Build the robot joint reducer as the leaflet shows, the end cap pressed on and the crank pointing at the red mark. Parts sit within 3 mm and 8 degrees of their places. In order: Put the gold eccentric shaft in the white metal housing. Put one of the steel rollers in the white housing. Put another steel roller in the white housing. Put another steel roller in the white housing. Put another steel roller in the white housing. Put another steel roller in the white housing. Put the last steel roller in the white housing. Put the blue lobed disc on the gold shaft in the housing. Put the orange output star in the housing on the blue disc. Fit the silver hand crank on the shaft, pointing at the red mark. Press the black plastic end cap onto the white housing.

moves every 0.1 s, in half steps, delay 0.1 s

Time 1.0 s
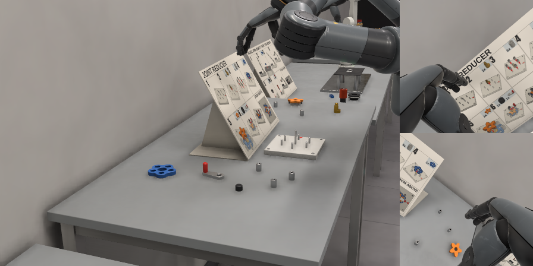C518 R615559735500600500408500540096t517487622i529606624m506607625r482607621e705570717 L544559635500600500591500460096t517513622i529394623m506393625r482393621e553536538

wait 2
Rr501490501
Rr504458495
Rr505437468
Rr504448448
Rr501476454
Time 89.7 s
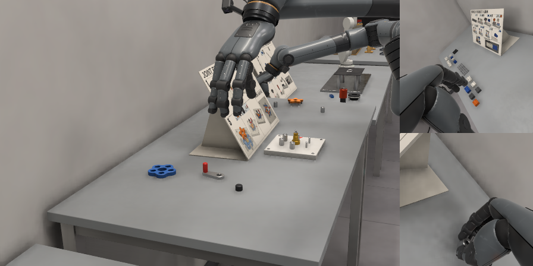C518 R554630744499600499400499501007t517533623i524557624m506556624r487540562e664561728 L515554471500600500553500585096t517513622i529394623m506393625r482393621e619518491

R574460456497496499500e574432496
R570456438497488499500m500494498r500501497
R561452422497482499500
R542452410497478499500
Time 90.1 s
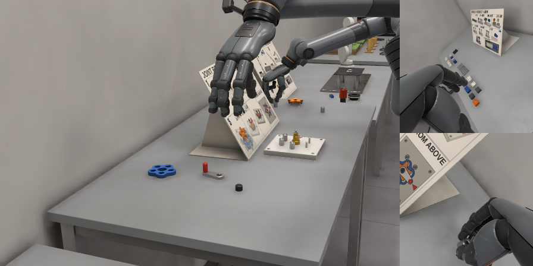C518 R569622735499600499400499498007t517533623i524556624m506556624r487540559e679548727 L515554472500600500553501585096t517513622i529394623m506393625r482393621e619519491

R527456400497472499500r500501499
R512462395497468499500
R503466394497466499500
R493470393497466499500m500494497r500501499
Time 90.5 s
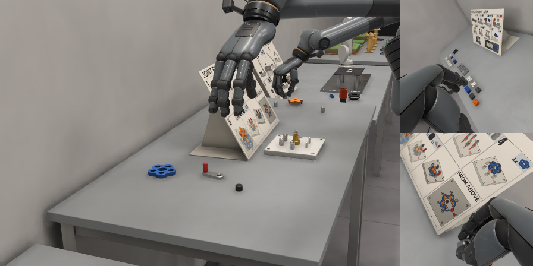C518 R576613715499600498402499478007t516533623i524556624m506556625r487542557e686539724 L515554471500600500553501585096t517513622i529394623m506393625r482393621e619519491

R486474390497464499500
R484478391500464500500
R482484390500464500500
R481490388497464499500
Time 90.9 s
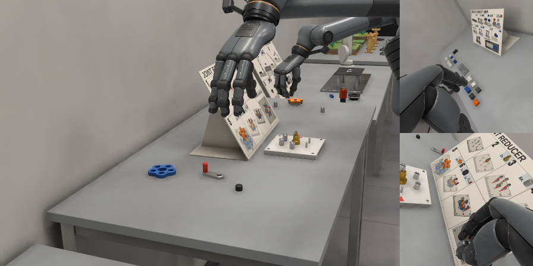C518 R574607691500600497411499454007t516533623i524556624m506556625r486543557e681542726 L515554471500600499553501585096t517513622i529394623m506393625r482393621e619519491

R482494390497462499500e429540509
R483500389498462501500e427538506
R487504387498462501500e420540498 Le501504497
R492512388498464501500
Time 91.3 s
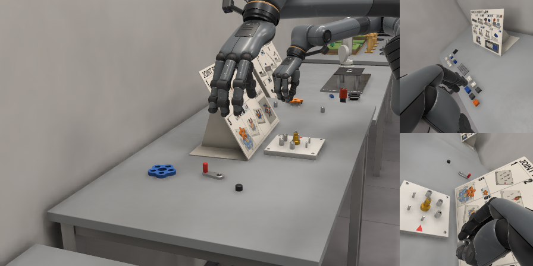C518 R571605667501600497428498431007t516533623i524556624m506556625r486543556e666551728 L515554472500600499553501585096t517513622i529394623m506393625r482393621e620518491

R499518392498466501500
R506526392498466501500
R515532399498468501500
R524536414498472501500
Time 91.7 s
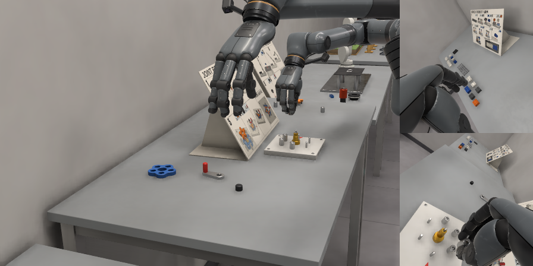C518 R570609643501600496449498414007t516533623i524556624m506556625r486543556e648561725 L515554471500600499553501585096t517513622i529394623m506393625r482393621e619519491

R528538430498478501500
R528538449498486501500
R524534465498490501500
R517526478
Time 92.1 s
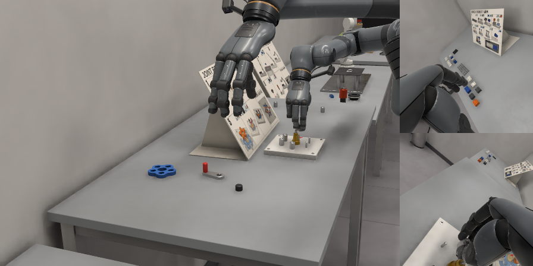C518 R576617627502600496464497407007t516533623i524556624m506556625r486543556e639569721 L515554471500600500553501585096t517513622i529394623m506393625r482393621e619519491

R512518488500498500500
R505510497
R502504499
hold
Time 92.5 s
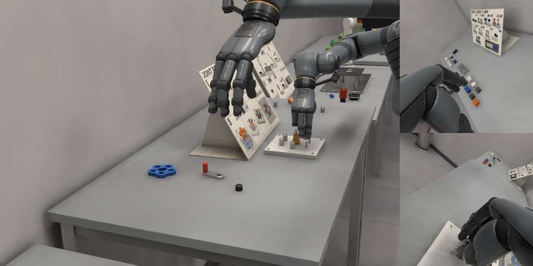C518 R579622624502600496467497406007t516533623i524556624m506556625r486543556e639572720 L515554471500600500553501585096t517513622i529394623m506393625r482393621e619519491

hold
R504506502
R506514506497500499500
R505518504
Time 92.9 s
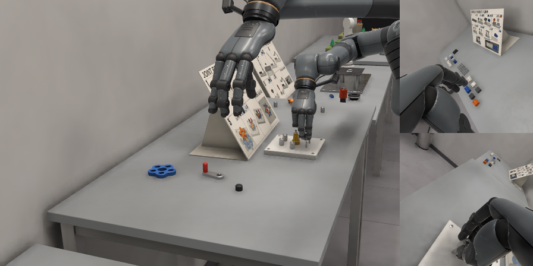C518 R579623624502600496467496406007t516533623i524556624m506556625r486543556e639572720 L515554471500600500553500585096t517513622i529394623m506393625r482393621e619519491

R502514503
R500508500
R500504500
hold
